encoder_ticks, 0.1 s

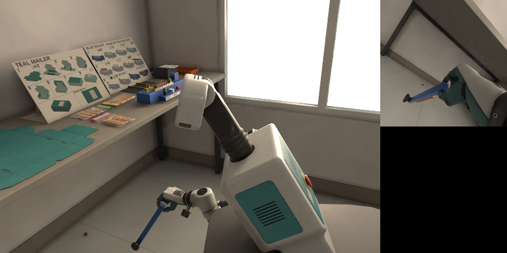R joints -4 34 112 -56 -30 94, 501 -374 451, 56 -20 -81, 76 -26 59, 5, tips 14 34 123, 16 62 125, 7 45 63, -10 43 56, -22 42 51. Torso joints 6. Base. Camera 159 688 1277, 17 -91 -38, -98 -17 -5
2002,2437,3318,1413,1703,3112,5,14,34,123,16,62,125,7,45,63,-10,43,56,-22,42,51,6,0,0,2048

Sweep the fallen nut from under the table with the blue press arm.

2001,2437,3317,1405,1703,3119,0,19,64,109,22,30,109,6,44,63,-10,43,56,-21,41,52,6,11,-36,2072
